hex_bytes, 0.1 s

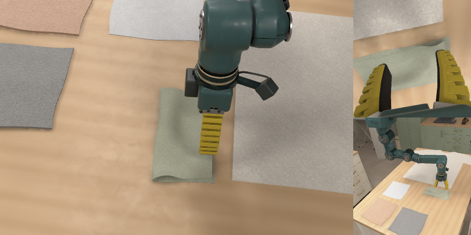R 100 763 668, 0 100 1, -3 1 -100, 73. Camera 1692, 4 74 67, 100 -6 0

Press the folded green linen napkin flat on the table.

7F781D85680080080036A
